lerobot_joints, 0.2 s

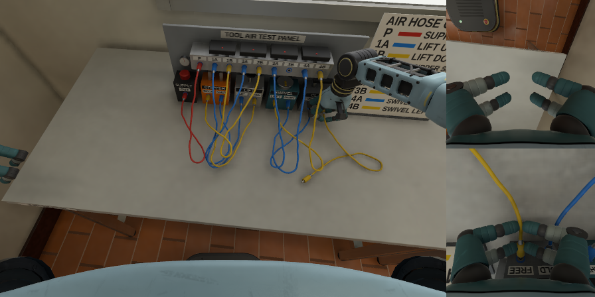R joints 79 39 -104 56 94 -66 -66, 578 -333 29, 2 0 -100, 11 99 0, 1, tips 19 -8 108, 19 9 107, -19 12 107, -19 -12 107. L joints 94 111 -94 126 89 -91 -75, 304 452 191, 0 0 -100, 0 100 0, 28, tips 19 22 109, 19 -22 109, -19 -22 109, -19 22 109. Torso joints 748. Base. Head 0 60. Camera 120 1 611, 50 0 -86, 0 -100 0
{"right_j1.pos": 78.6, "right_j2.pos": 39.5, "right_j3.pos": -103.7, "right_j4.pos": 56.2, "right_j5.pos": 93.9, "right_j6.pos": -66.3, "right_j7.pos": -66.4, "right_grip.pos": 1, "right_thumb_x.pos": 18.7, "right_thumb_y.pos": -8.0, "right_thumb_z.pos": 107.6, "right_index_x.pos": 18.6, "right_index_y.pos": 9.3, "right_index_z.pos": 107.2, "right_middle_x.pos": -18.6, "right_middle_y.pos": 11.5, "right_middle_z.pos": 106.8, "right_ring_x.pos": -18.6, "right_ring_y.pos": -11.6, "right_ring_z.pos": 106.9, "left_j1.pos": 94.4, "left_j2.pos": 110.8, "left_j3.pos": -94.1, "left_j4.pos": 125.6, "left_j5.pos": 88.7, "left_j6.pos": -90.6, "left_j7.pos": -75.2, "left_grip.pos": 25, "left_thumb_x.pos": 18.5, "left_thumb_y.pos": 22.3, "left_thumb_z.pos": 109.1, "left_index_x.pos": 18.6, "left_index_y.pos": -22.2, "left_index_z.pos": 109.0, "left_middle_x.pos": -18.6, "left_middle_y.pos": -21.9, "left_middle_z.pos": 108.8, "left_ring_x.pos": -18.6, "left_ring_y.pos": 22.1, "left_ring_z.pos": 109.2, "t1.pos": 747.7, "forward.pos": 0.0, "left.pos": 0.0, "turn_left.pos": 0.0, "pan.pos": -0.1, "tilt.pos": 59.6}

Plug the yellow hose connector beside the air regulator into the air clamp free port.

{"right_j1.pos": 77.7, "right_j2.pos": 35.5, "right_j3.pos": -102.6, "right_j4.pos": 48.7, "right_j5.pos": 95.1, "right_j6.pos": -67.1, "right_j7.pos": -70.1, "right_grip.pos": 0, "right_thumb_x.pos": 18.7, "right_thumb_y.pos": 0.3, "right_thumb_z.pos": 101.2, "right_index_x.pos": 18.6, "right_index_y.pos": -4.4, "right_index_z.pos": 97.0, "right_middle_x.pos": -18.6, "right_middle_y.pos": -1.2, "right_middle_z.pos": 97.3, "right_ring_x.pos": -18.6, "right_ring_y.pos": 0.9, "right_ring_z.pos": 97.5, "left_j1.pos": 94.4, "left_j2.pos": 110.6, "left_j3.pos": -94.1, "left_j4.pos": 125.5, "left_j5.pos": 88.7, "left_j6.pos": -90.6, "left_j7.pos": -75.2, "left_grip.pos": 26, "left_thumb_x.pos": 18.6, "left_thumb_y.pos": 22.4, "left_thumb_z.pos": 109.0, "left_index_x.pos": 18.6, "left_index_y.pos": -21.7, "left_index_z.pos": 109.1, "left_middle_x.pos": -18.6, "left_middle_y.pos": -21.8, "left_middle_z.pos": 109.0, "left_ring_x.pos": -18.6, "left_ring_y.pos": 22.0, "left_ring_z.pos": 108.9, "t1.pos": 747.7, "forward.pos": 0.0, "left.pos": 0.1, "turn_left.pos": 0.0, "pan.pos": -0.1, "tilt.pos": 59.6}
